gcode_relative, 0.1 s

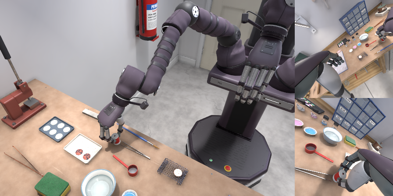R 799 -370 40, 0 0 -100, 97 -25 0, 10, tips 15 27 140, 24 52 141, 6 52 140, -9 34 61, -22 34 55. L 564 -8 295, 0 0 -100, -100 0 0, 114, tips 15 24 137, 21 -109 141, 4 -109 141, -13 -110 136, -28 -111 118. Camera 1172 20 719, -62 -40 -67, -54 84 0

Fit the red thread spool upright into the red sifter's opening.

T1 G91 G1 X0.5 Y0.2 Z2.6 A0.0 B0.0 C0.0 S0.0
